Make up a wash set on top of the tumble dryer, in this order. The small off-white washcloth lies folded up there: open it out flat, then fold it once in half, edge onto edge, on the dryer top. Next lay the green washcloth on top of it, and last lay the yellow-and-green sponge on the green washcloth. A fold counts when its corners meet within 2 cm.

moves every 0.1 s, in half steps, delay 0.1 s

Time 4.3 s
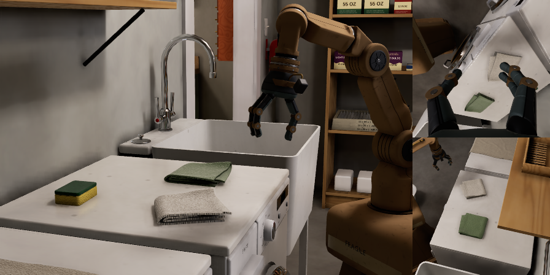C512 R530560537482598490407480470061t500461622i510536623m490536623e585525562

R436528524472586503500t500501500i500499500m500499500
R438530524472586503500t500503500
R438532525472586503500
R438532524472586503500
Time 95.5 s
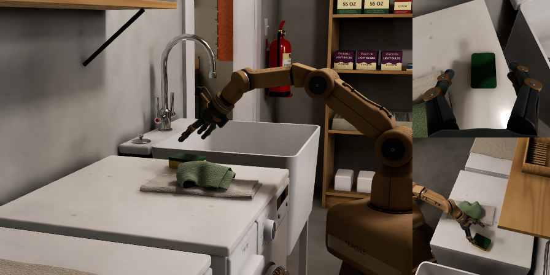C512 R489583643440572534553504584091t500447622i510552623m490552623e569542596

hold
R500500500
R501498494500498498500t500504500i500497500m500497500
R505496462496492493500t500510500i500492500m500491500
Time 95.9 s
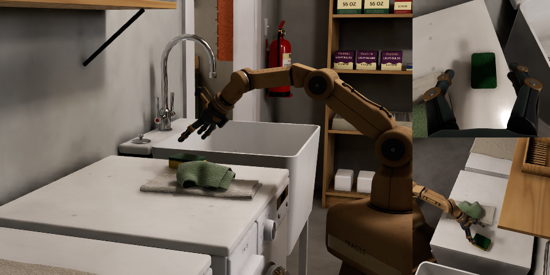C512 R489583643440572535554505584091t500447622i510552623m490552623e569542596

R509492426493488487500t500513500i500488500m500488500
R513490410492486483500i500488500m500488500
R512490408491484482500t500506500i500495500m500495500
R512490408491484482500t500504500i500495500m500495500
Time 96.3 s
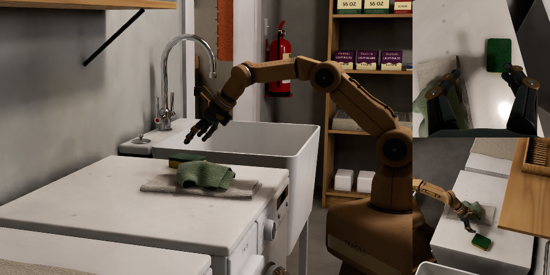C512 R491581627445579526547504588067t500459622i510540623m490540623e571537591

R512492408489484482500t500497500
R512492408489484482500t500509500i500487499m500487499
R512490408489484482500t500499500i500499500m500499500
R512490406489484480500t500505500i500496500m500496500
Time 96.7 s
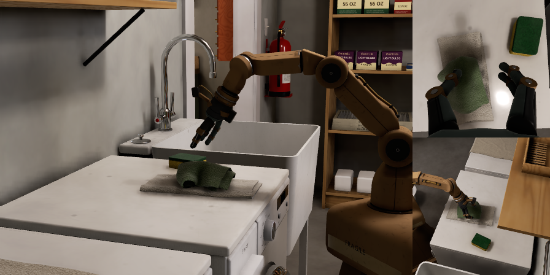C512 R494580609452586516538504592061t500460622i510536623m490536623e572533585

R510492415491486482500t500499499i500505500m500505500
R506496447493492489500
Rt500499500
hold
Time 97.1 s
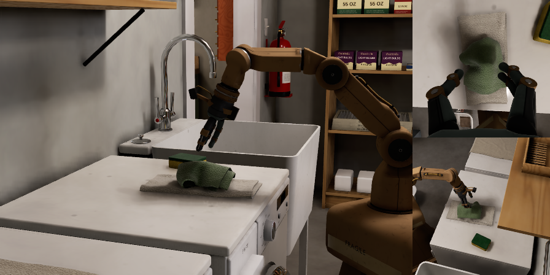C512 R497578592461592507530505595059t500463622i510536623m490536623e571534580

hold
hold
hold
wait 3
R500512492519504495500
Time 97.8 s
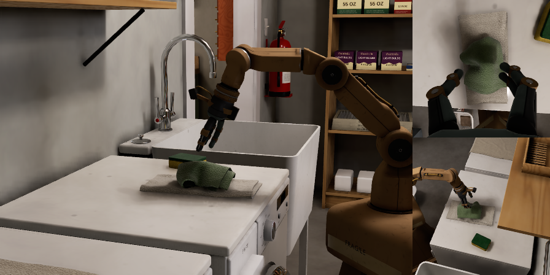C512 R497578592461592506530506595060t500462622i510537623m490537623e570534580

R502524483539508490500
R503526477547510489500
R503526479547512489500
R503526481547512490500
